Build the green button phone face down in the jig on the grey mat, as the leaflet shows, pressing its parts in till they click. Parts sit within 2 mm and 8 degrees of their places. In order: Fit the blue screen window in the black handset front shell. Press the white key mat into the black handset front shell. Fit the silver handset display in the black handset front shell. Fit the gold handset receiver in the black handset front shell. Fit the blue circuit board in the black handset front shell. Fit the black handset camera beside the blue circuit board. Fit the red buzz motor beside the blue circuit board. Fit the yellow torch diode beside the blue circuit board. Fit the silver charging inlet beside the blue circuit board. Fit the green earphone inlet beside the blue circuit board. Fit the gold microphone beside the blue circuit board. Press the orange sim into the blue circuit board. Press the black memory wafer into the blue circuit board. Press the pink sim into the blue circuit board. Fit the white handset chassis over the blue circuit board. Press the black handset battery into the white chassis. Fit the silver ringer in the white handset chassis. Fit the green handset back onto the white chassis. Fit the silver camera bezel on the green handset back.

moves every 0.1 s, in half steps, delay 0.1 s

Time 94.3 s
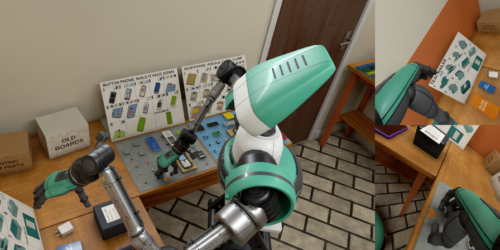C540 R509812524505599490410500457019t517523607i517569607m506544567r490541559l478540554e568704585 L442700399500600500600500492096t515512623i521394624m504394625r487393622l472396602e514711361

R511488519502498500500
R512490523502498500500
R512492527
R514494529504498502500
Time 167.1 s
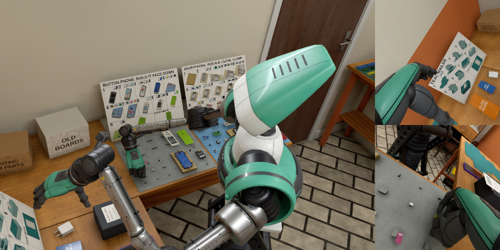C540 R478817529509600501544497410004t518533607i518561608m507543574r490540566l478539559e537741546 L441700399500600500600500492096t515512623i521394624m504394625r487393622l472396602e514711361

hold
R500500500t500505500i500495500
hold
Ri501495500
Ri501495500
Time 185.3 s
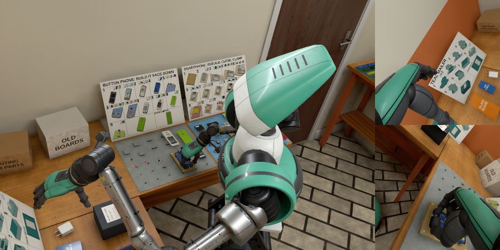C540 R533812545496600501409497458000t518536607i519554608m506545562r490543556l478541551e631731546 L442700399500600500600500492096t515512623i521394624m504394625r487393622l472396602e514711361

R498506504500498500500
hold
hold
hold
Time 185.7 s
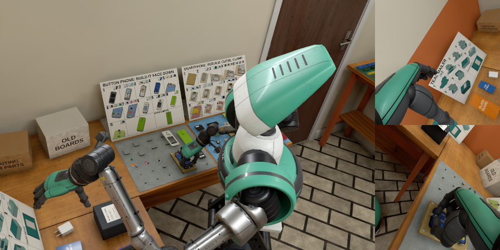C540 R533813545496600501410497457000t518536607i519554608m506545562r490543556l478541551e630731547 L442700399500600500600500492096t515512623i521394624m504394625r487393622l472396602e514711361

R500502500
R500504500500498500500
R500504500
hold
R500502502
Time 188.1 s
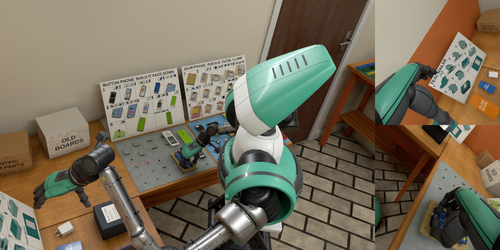C540 R533814545496600501410497456005t518532606i519558607m506545562r490543556l478541551e630731547 L442700399500600500600500492096t515512623i521394624m504394625r487393622l472396602e514711361

R500496500t500501500
R500492500
R500490500i499502500m500499503r500499502l500499502
R500490500m500498507r500499504l500499503
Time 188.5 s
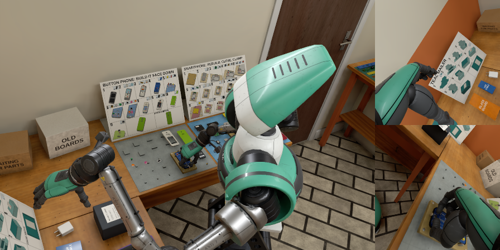C540 R532813545496600501410497456004t518533606i519559608m506545563r490543556l478541551e630731547 L442700399500600500600500492096t515512623i521394624m504394625r487393622l472396602e514711361

Rm500498508r500497505l501497504
R500496500m500499507r500499506l501499505
Rm500500502
Rm500500502r500501503l500500503
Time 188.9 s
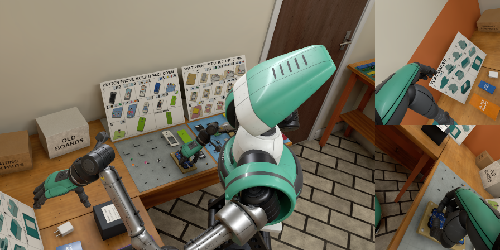C540 R533812545496600501410497456004t518533606i518561608m507543571r490540563l479539556e630730547 L442700399500600500600500492096t515512623i521394624m504394625r487393622l472396602e514711361

Rt500503500i500497500m500501503r500500503l500500503
R500498502492500495500t500505500i501495500l500500502
R500496502484500493500
R498494502481500491500i501495500
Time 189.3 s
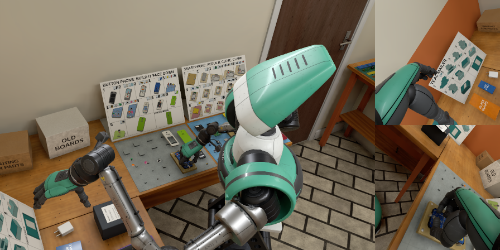C540 R533811545498600498410497456000t518536606i519558608m507544574r490540566l479539560e629731549 L442700399500600500600500492096t515512623i521394624m504394625r487393622l472396602e514711361

R500494502483500491500i500495500
R500500502488500493500t500501500i500495500
R500508502t500502500
R500510500t500503500
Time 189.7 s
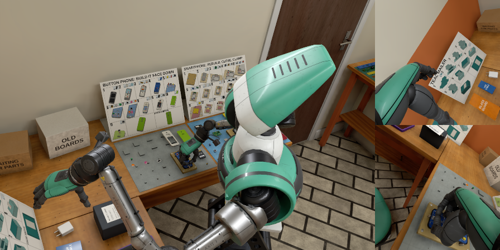C540 R533811545504599488410498456000t518538606i519552608m507544574r490540566l479539560e627731551 L441700399500600500600500492096t515512623i521394624m504394625r487393622l472396602e514711361

R502510498t500504500
R502510498t500501499i500498499
R500508500t501506496i502493496m500500498r500500498l500500498
R498506502t502512492i503487492m500500497r500500497
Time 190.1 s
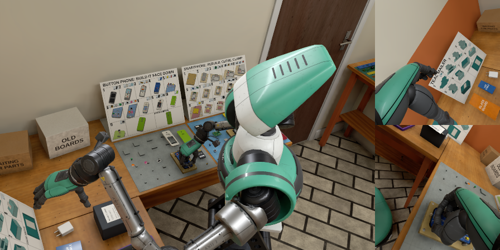C540 R533813545504599488410498456000t518540606i519552608m507544574r490540566l479539560e626732551 L442700399500600500600500492096t515512623i521394624m504394625r487393622l472396602e514711361

R500506500t502516489i503484488m500500497l501500497
Ri502485489m500500497r500500497
Rm500500497r500500497l501501497
R500498502m500500497
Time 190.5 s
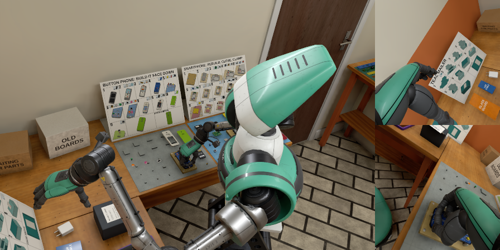C540 R533814545503599488410498456000t517541605i520550607m507544571r490540563l479539557e626732551 L442700399500600500600500492096t515512623i521394624m504394625r487393622l472396602e514711361

R500492502m500500497r500500497l500500498
R500488502m500500497l500500498e504492506
R500484500t503515491i503486490e504490506
R500480498t502508496i502494494m500500501r500500501l501500500e506490504
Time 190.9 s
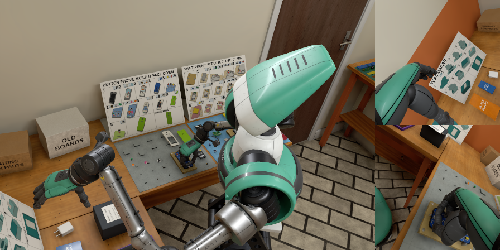C540 R533812545503599488410498456000t517541605i519550607m507544567r490540559l479540554e627731552 L442700399500600500600500492096t515512623i521394624m504394625r487393622l472396602e514711361

R500478498t501495500i499509499m499501503r500500503l500500503e506490502
R500486500t500485502i498515501m499500505r500499504l500499503
Rt500483502i498518501m500500503
Rm500500502r500500502l500500502
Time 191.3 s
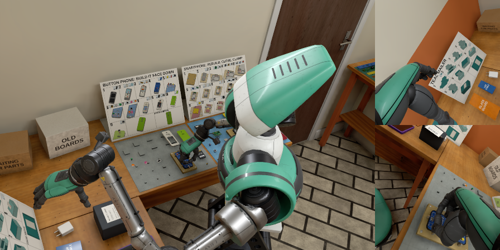C540 R533809545503599488410498456000t518537605i519557606m506544569r490540562l479540556e627730552 L442700399500600500600500492096t515512623i521394624m504394625r487393622l472396602e514711361

Rt500494500m500500502r500500502l500500502
Rm500499503
R498498500500498500500t500504500i500496500r500501502l500500502
R492498499502492502500i500495500m500500502
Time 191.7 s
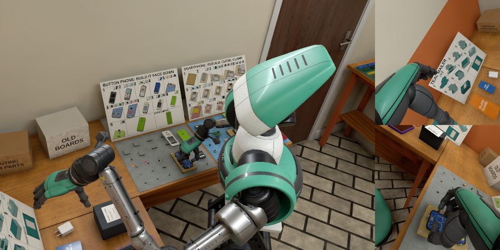C540 R533809545504599488410498456018t517524607i517570608m506543573r491539565l479539558e627730552 L442700399500600500600500492096t515512623i521394624m504394625r487393622l472396602e514711361

R484498501504482502500i500495500
R470498502506474504500t501503500i501495500
R458496503508468505500t500502500i500495500
R448498504510464505500i500496500
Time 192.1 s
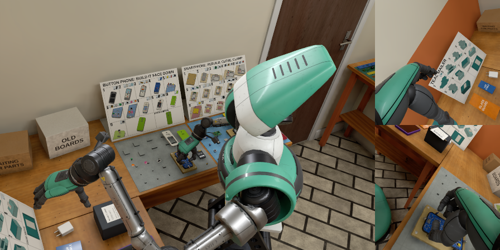C540 R528808546502600491417497444009t518529607i518563608m506544574r491540566l478539559e621731558 L442700399500600500600500492096t515512623i521394624m504394625r487393622l472396602e514711361

R442498504508462507500t500502500i500498500
R440498504508464507500t500503500
R439498506507464509500t500500499i500498499
R439498506505464508500t500499500i500499500
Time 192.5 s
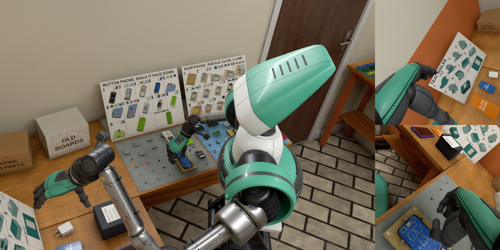C540 R518808546500600497432498426006t517532607i518561608m506544574r491540566l478539559e610733564 L442700399500600500600500492096t515512623i521394624m504394625r487393622l472396602e514711361

R442500504505464508500t500500499i500499499
R442500504505464508500t501505498i501496498m500500498r500500498l501500499
R442498504505464510500t501508497i501493497m500500497r500500497l501500497
R439498506503464510500t500499501i500501501m500500499r499500500l501500500
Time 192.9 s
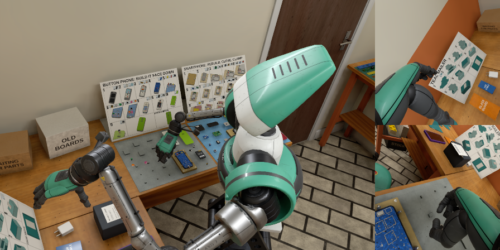C540 R504809547494600501457498410002t518534605i519558606m506544573r491540565l479539559e592737569 L442700399500600500600500492096t515512623i521394624m504394625r487393622l472396602e514711361

R441498506503464510500t499498502m500500502l500500501
R441500506503464510500t499497502m500500502r500500502
R442500504501464510500l500500501
R442500504501464510500
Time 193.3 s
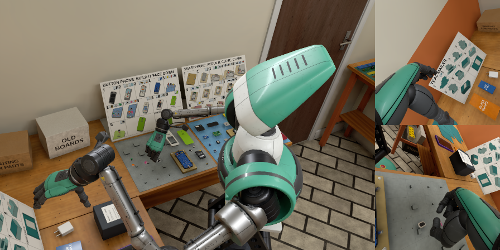C540 R491809548486599501482498402003t517534606i518560608m506544574r490540565l479539559e576740568 L442700399500600500600500492096t515512623i521394624m504394625r487393622l472396602e514711361

R441500506501464510500
R441502506501464510500
R441502506499464510500
R443502506499464510500
